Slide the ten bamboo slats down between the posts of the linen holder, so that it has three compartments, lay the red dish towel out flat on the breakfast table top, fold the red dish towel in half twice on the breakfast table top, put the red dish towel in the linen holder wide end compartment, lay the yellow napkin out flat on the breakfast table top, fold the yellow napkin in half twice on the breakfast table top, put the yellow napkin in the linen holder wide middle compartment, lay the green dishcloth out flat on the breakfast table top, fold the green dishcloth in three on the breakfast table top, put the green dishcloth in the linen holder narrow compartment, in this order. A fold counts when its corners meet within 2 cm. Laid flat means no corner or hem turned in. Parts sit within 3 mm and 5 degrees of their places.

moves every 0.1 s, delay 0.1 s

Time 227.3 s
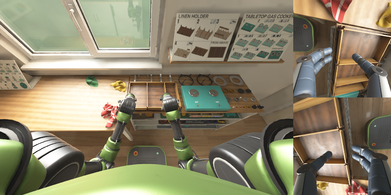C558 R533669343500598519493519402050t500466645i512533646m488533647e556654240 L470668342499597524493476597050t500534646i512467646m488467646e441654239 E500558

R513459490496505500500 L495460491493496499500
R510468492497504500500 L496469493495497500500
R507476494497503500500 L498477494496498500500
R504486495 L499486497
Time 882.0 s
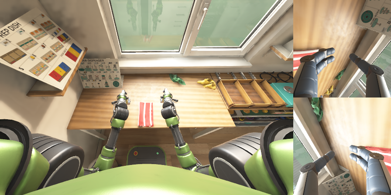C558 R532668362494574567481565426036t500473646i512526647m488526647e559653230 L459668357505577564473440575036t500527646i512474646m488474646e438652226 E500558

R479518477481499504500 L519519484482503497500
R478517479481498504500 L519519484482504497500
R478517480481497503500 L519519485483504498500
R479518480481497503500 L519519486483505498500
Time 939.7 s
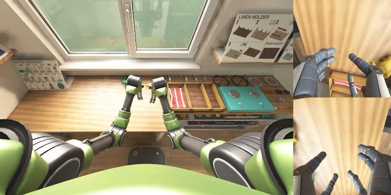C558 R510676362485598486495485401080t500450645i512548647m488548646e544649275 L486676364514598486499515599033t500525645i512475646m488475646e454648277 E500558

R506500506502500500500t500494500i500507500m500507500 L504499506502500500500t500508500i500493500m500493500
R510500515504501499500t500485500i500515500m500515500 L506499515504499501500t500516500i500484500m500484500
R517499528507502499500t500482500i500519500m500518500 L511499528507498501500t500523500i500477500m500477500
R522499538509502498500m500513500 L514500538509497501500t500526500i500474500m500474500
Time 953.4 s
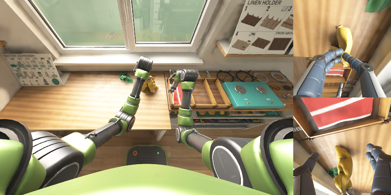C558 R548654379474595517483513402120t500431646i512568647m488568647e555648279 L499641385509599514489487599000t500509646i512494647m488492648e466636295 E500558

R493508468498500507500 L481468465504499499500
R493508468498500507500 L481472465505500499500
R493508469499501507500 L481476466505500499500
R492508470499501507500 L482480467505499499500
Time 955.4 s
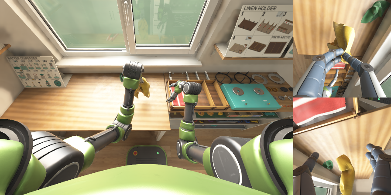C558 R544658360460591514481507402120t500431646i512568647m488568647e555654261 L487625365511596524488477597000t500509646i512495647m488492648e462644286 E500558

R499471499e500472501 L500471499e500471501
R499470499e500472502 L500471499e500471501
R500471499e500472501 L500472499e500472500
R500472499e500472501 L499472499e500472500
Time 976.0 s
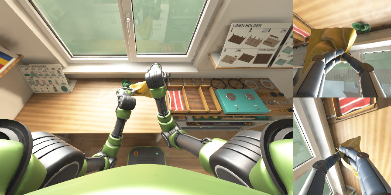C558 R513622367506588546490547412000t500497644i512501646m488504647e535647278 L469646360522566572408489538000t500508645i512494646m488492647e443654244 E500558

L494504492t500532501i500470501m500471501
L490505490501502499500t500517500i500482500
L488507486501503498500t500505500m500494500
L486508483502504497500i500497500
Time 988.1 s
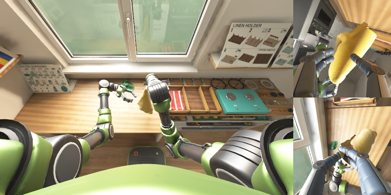C558 R503624350491588546517547413000t500498644i512501646m488504647e540651265 L471664352581525448542535583040t500529645i512472647m488472647e436646282 E500558

hold
hold
hold
hold
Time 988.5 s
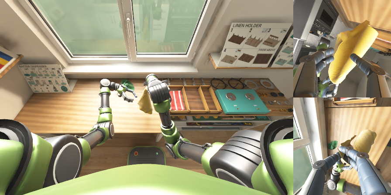C558 R503624350491588546518547414000t500498644i512501646m488504647e541651265 L472664352580525445545536582040t500529645i512472647m488472647e436646283 E500558

hold
hold
R502499498
hold
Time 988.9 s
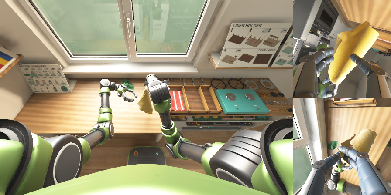C558 R503624350491588546518547414000t500498644i512501646m488504647e541651265 L472664352580525446545536582040t500529645i512472647m488472647e436646283 E500558

hold
hold
hold
hold
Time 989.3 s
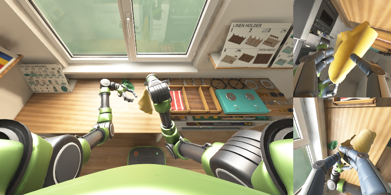C558 R503624350491588546518547414000t500498644i512501646m488504647e541651265 L472664352580525446545536582040t500529645i512472647m488472647e436646283 E500558

hold
hold
hold
hold
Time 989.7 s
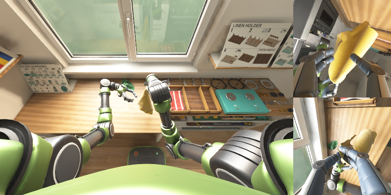C558 R503624350491588546518547414000t500498644i512501646m488504647e541651265 L472664352580525446545536582040t500529645i512472647m488472647e436646283 E500558

hold
L503500497t500499500i500501500m500501500
L506500495t500494499i500505499m500505499
L510501492t500497500i500503500m500503500
L512501490t500494499i500506499m500506499
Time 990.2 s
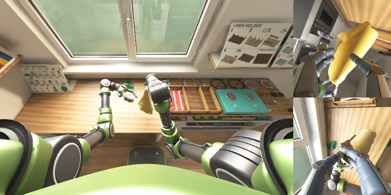C558 R503624350491588546518547414000t500498644i512501646m488504647e541651265 L473664352580525446545536582037t500528645i512473647m488474647e436646283 E500558

L514502488t500487496i500511497m500511497
L515503488t500501500i500499500m500499500
L514504488i500496501
L512505488
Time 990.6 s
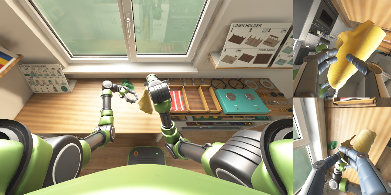C558 R503624350491588546518547414000t500498644i512501646m488504647e541651265 L477665349580525446545536582024t500521644i512479645m488480645e438648280 E500558

L510505487t500503501
L509505487
R500500499 L507504488
L505503490
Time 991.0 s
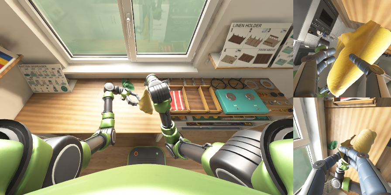C558 R503624350491588546518547414000t500498644i512501646m488504647e541651265 L480667345580525446545536582033t500526645i512476646m488476646e439649275 E500558

hold
L502501496
hold
hold
hold
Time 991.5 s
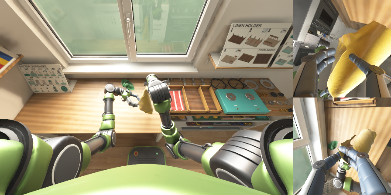C558 R503624350491588546518547414000t500498644i512501646m488504647e541651265 L481667343580525446545536582033t500526645i512476646m488476646e440650273 E500558

L502501496
L504502494
L505504491
L505503490
L504502492
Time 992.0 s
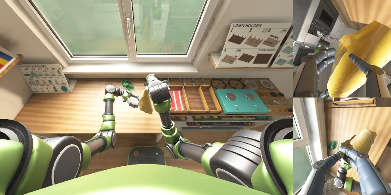C558 R503624350491588546518547414000t500498644i512501646m488504647e541651265 L482668342580525446545536582033t500526645i512476646m488476646e440650272 E500558

hold
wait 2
Lt500496500i500504500m500503500
Li500505500m500504500
Lt500496500m500504500
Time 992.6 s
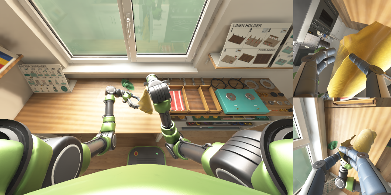C558 R503624350491588546518547414000t500498644i512501646m488504647e541651265 L483669340580525446545536582032t500525645i512476646m488476646e441651270 E500558

Lt500496500i500505500m500504500
Lt500496500i500505500m500504500
Lt500496500i500505500m500504500
Lt500496500i500505500m500504500
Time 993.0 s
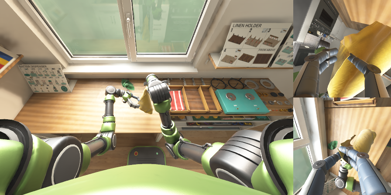C558 R503624350491588546518547414000t500498644i512501646m488504647e541651265 L483669340580525446545536582021t500520645i512482647m488481646e441651270 E500558

Lt500496500i500505500m500504500
Lt500496500i500505500m500504500
Lt500496500i500505500m500504500
Lt500496500i500505500m500504500
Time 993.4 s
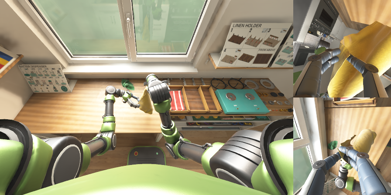C558 R503624350491588546518547414000t500498644i512501646m488504647e541651265 L483669340580525446545536582011t500515645i512488647m488486646e441651270 E500558

Lt500496500i500505500m500504500
Lt500496500i500505500m500504500
Lt500496500i500505500m500504500
Lt500496500i500505500m500505500
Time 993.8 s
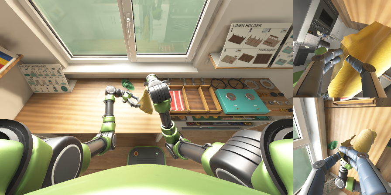C558 R503624350491588546518547414000t500498644i512501646m488504647e541651265 L483669340580525446545536582001t500510645i512494647m488490646e441651270 E500558

Lt500496500i500505500m500505500
Lt500495500m500505500
Lm500505500
Lt500497499m500502499
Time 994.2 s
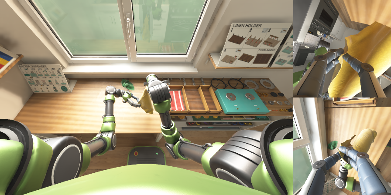C558 R503624350491588546518547414000t500498644i512501646m488504647e541651265 L483669340580525446545536582000t500509647i512496648m488494647e441651270 E500558

Lt500485492i500514493m500511494
Lt500474485i500523488m500519490
Lt500468479i500528483m500524486
Lt500470480m500523487
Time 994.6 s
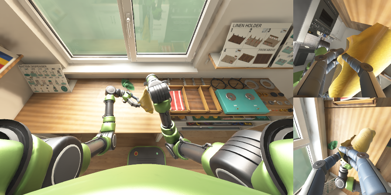C558 R503624350491588546518547414000t500498644i512501646m488504647e541651265 L483669340580525446545536582000t500507646i512496648m488496646e441651270 E500558

hold
Li500525485
hold
hold
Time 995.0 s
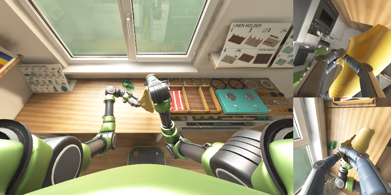C558 R503624350491588546518547414000t500498644i512501646m488504647e541651265 L483669340580525446545536582000t500505645i512498647m488497646e441651270 E500558

hold
hold
hold
hold
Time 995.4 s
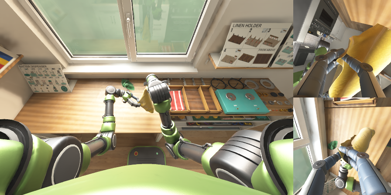C558 R503624350491588546518547414000t500498644i512501646m488504647e541651265 L483669340580525446545536582000t500505645i512498647m488497646e441651270 E500558

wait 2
R503502497499501500500 L496498498502499503500
R506505495497502499500 L492495496503498506500
R510509491495504499500 L487491495506497511500
R513513487494504499500 L484488493507497514500
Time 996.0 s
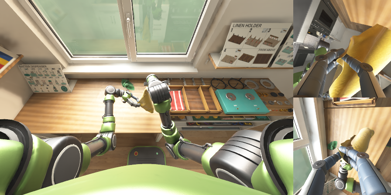C558 R504625349491589545517546413000t500498644i512501646m488504647e541652264 L482668340580527447543536583000t500505645i512498647m488497646e440651269 E500558

R514515485493505498500 L482486493508496517500
R514516484493505498500 L481486493509496518500
R514516484492506498500 L482487492509495518500
R513516485492506498500 L483488491509495518500
